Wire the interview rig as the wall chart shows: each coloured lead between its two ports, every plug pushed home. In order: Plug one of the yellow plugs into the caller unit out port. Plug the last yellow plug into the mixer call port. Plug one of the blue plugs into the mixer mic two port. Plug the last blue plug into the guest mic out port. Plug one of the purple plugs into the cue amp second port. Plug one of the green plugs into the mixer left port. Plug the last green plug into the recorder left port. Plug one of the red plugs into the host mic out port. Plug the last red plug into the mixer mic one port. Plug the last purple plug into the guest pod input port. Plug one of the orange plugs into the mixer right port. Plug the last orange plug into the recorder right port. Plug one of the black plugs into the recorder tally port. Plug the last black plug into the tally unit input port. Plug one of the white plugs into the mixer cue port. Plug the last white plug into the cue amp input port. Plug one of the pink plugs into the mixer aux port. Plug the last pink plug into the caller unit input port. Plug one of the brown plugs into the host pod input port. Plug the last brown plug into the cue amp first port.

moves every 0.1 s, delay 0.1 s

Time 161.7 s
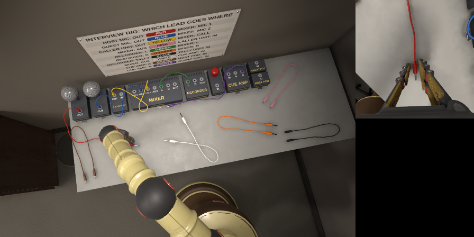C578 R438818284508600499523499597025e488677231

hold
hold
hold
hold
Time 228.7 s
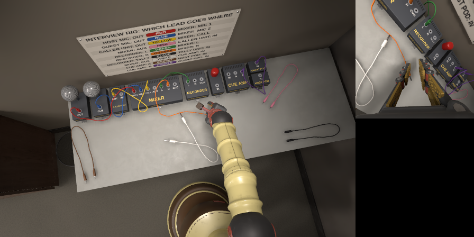C578 R540789323499592540546465582025e547662211

R533504490485493493500
R533507491484493493500
R529511492484493494500
R523513494486494496500
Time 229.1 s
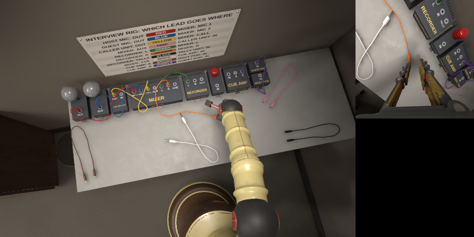C578 R554791320505598519534481592025e550663219

R515514494488495497500
R509513495490495498500
R504512497492496499500
R502510499495498500500
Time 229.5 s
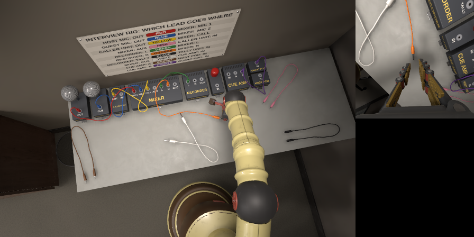C578 R560798318508600502526496596025e552668229

R501506499497499500500
R501502498
hold
hold
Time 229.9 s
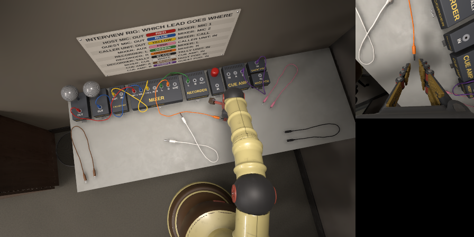C578 R560801318508600498525500597025e552671234

hold
hold
hold
R500500499
R493505501
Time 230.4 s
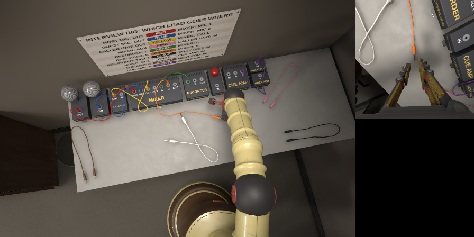C578 R560801318508600498525500597025e552671234

R486512503
R482518505
R481520505
R485521503
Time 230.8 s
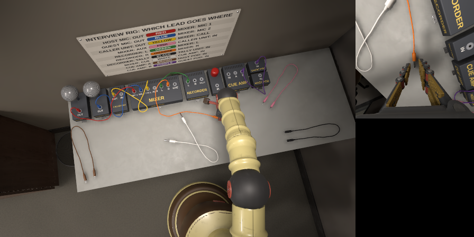C578 R553807320508600498525500597025e550674237

R491519501
R495516499
R498513498
R500508498
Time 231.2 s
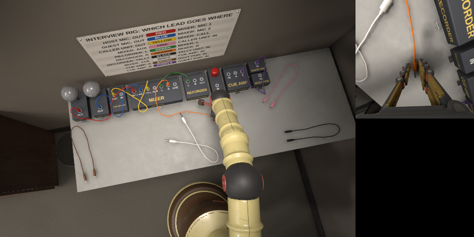C578 R549816321508600498525500597025e547679241

R501504499
R501501499
hold
hold
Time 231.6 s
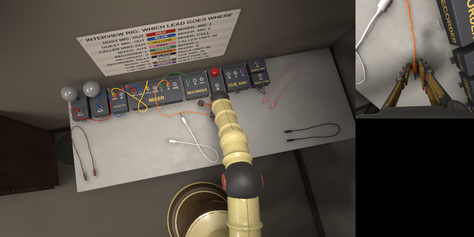C578 R549818321508600498525499597025e547680242

R500500499500500500475
hold
hold
hold
hold
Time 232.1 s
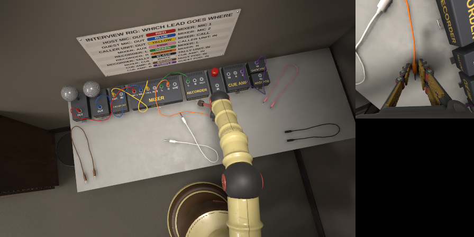C578 R549818321508600499525499597023e547681242

R501500498
hold
hold
hold
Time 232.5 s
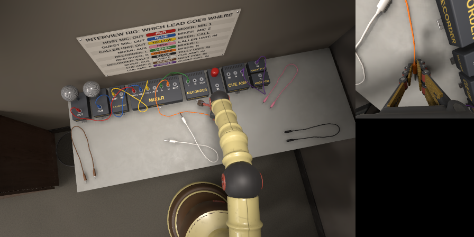C578 R549818321508600499525499597013e547681242

hold
hold
hold
R501489498501501502500
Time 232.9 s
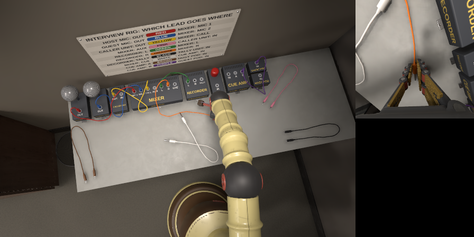C578 R549818321508600499525499597012e547681242

R500480498502503505500
R500476499504506510500
R499479499505508514500
R500480501507509515500
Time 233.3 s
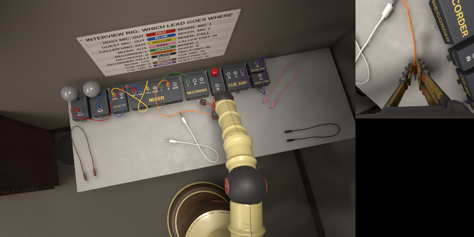C578 R549812321501600502530498595012e549676238

R499479502508509515500
R498479501509509514500
R497478502509509514500
R497478504510510514500
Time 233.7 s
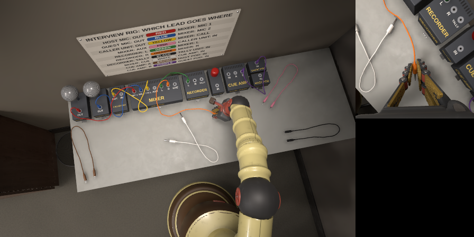C578 R548804322480597514543496590012e555671230

R497478506510510513500
R496478508511509513500
R493478510512509512500
R492480513512509512500
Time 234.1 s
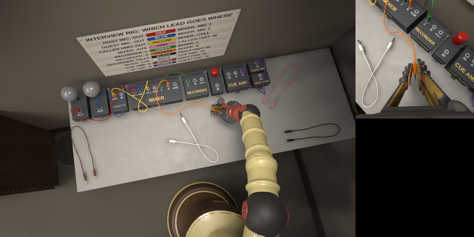C578 R546795324465588531556493583012e558668221

R490481515513508512500
R488484517513508512500
R487486518513508512500
R486488518513507513500
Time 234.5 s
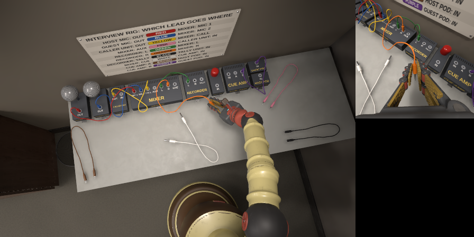C578 R541788331456574551567490573012e558671215

R486490519514507513500
R486491519514507513500e499520504
R486492520513507513500e499515512
R486493522512507513500e499515517
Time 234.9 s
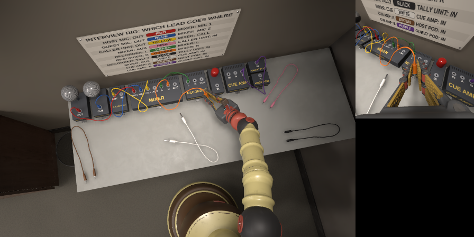C578 R535784339450555567576491564012e557679213

R486496524512508513500e497518521
R487497525512509513500e496519525
R488501524512510512500e494521528
R491505523513511510500e491524530
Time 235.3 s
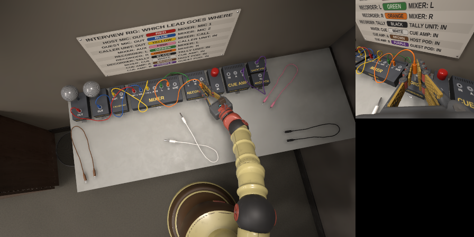C578 R529782350450533580584497554012e556685221

R492508522513512509500e489526530
R494510519511512507500
R496512515509511504500
R497514510506507502500
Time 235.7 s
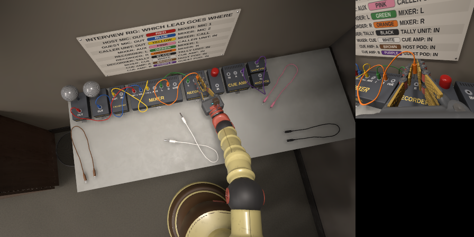C578 R525786360461513591592500539012e551695231

R498518507
R499516505500501501500
R499511502
R499504499
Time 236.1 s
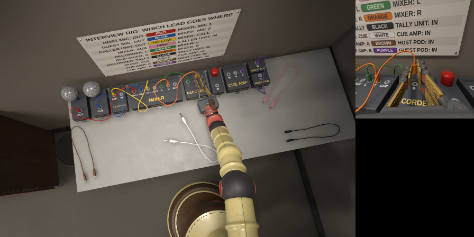C578 R524793364467507594594501533012e549704236

hold
hold
hold
hold
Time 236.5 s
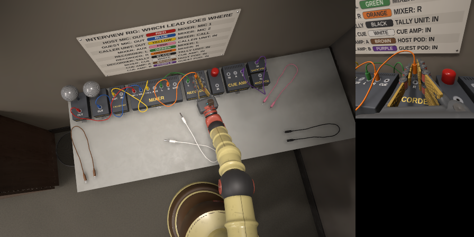C578 R524795364467508594594501533012e548705237

R500500500
R500502500
R500504499
R500504499
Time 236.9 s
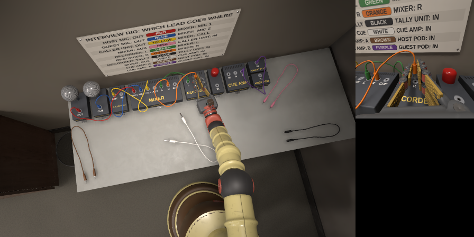C578 R524796365467508594594501533012e548706237

R500504499
R500504499
R501504499
R500504499
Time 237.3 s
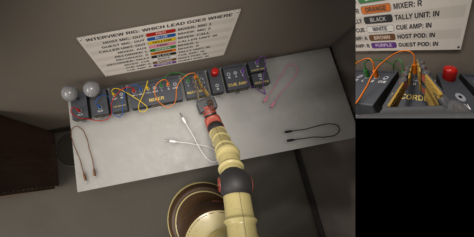C578 R523799365467507594594500533012e548708238

R500503499
R500504498
R501505498
R500507498
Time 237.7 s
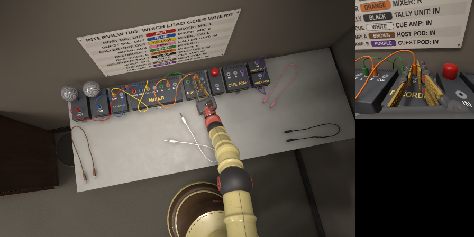C578 R524801365467507594595500533012e548709239

R500506498
R500505497499500500500
R500507496
R500509496498500499500
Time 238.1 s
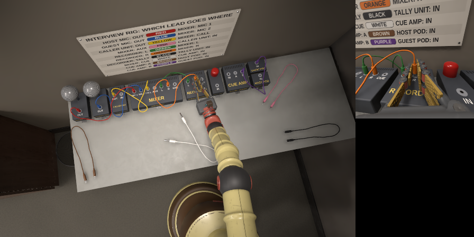C578 R524802365467507594595500533012e548711240

R500511496
R500512495
R501511495
R501510495
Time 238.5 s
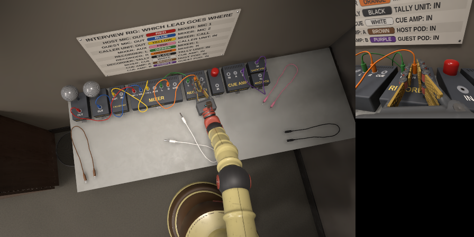C578 R523804365468507594595499532012e548713241

R501508495
hold
hold
R500502497
R500497498
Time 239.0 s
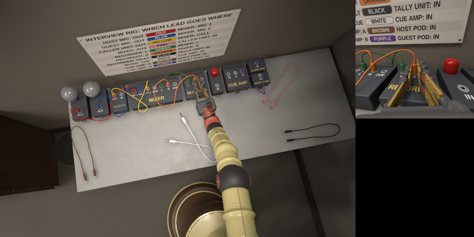C578 R523805365468506594595500533012e548713241

R500496498
hold
hold
R500496497500500501514
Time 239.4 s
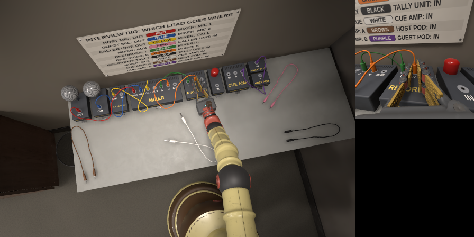C578 R523805365468509594595500532012e548712241

R500496497500500501510
hold
hold
hold
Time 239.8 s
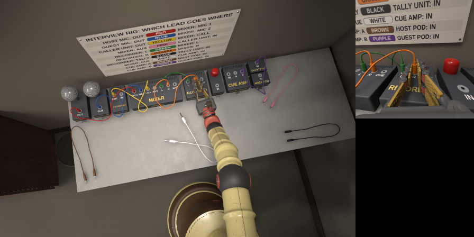C578 R523805365468508594595500532012e548712241

R501497498
hold
hold
hold
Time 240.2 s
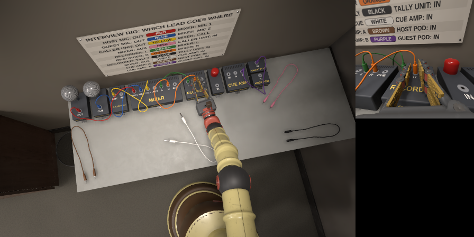C578 R523804364468508594595501532022e548712240

hold
R505493485
R509487471499499500504
R511476464495496501500
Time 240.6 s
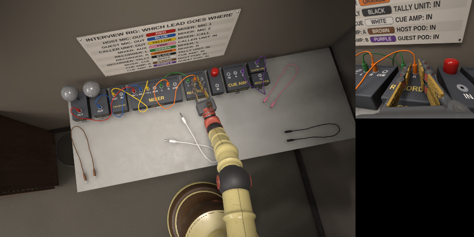C578 R525803360468509594595501532022e549707237

R513468464491492503500
R519465466488491503500
R526469468485491502500
R536478471483493501500
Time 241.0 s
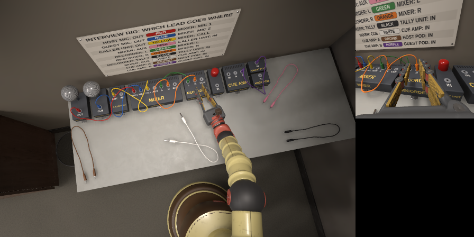C578 R530793347459518590591507540026e554693228

R546488475482496500500
R551496478482498499500
R553499479482499498500
R553500478482499497503
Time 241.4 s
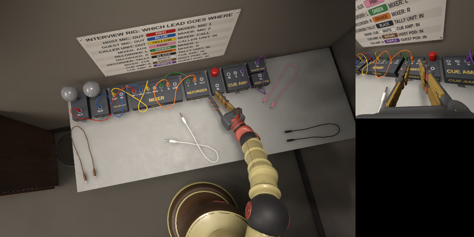C578 R548787336454540579589518543026e563676220

R553499478483500497503
R552499477483501496503
R552500476483501495503
R552500477484500495503
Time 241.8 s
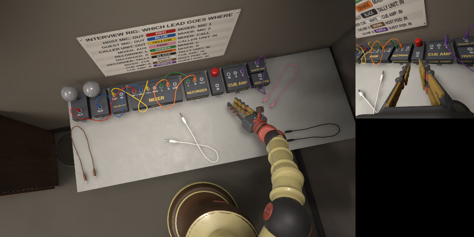C578 R570788327456560567590524537026e572667219

R553500477484500495495
R553501478484501494500
R554501479484501493500
R553501478484501492500
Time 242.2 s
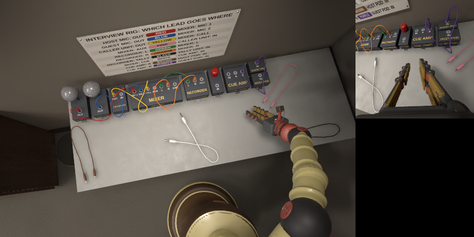C578 R592788318462577551592525531025e580661219

R553500478483501491500
R552499478483501490500
R550499479483501489500
R546504479483502489500
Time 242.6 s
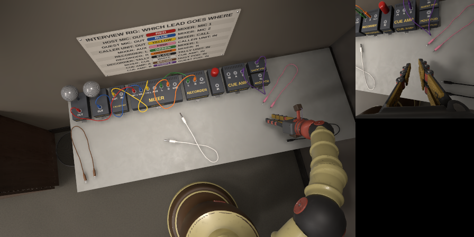C578 R615789309472591532595520525024e587659221

R541508481484502489500
R532514485485501490500
R522517490487500492500
R511520495489499494500
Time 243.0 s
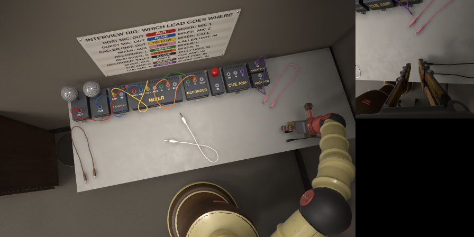C578 R633793302486598511597512520024e592662226

R504518498492497495500
R500511499497486497500
R500503498501473499500
R500498498503460500500
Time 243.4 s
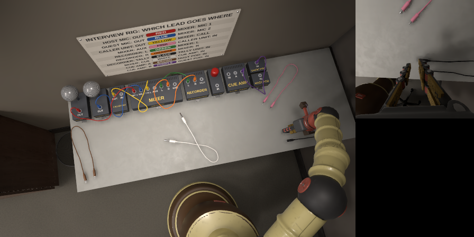C578 R636801301492600499596508528023e594667233

R499498499504451500500
R499498500504448500500
R499498500504447500500
R499498499505446500500
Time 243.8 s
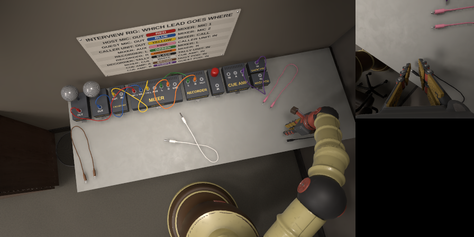C578 R636801301492600499557505582023e594668233

R499498499505446501500
R499498499504447501500
R499498499504447500500
R499499499505447500500
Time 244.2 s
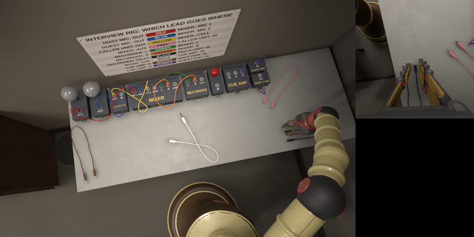C578 R636801301492600499481499598023e594668233

R499498499505446500500
R499498499504446500500
R499498499504447500500
R499499499504447501500
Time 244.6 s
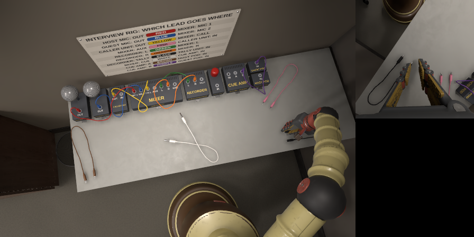C578 R636801301492600500417493555023e593668232

R499498499504446501500
R499498499504446500500
R499498500505447500500
R499498499505447500500
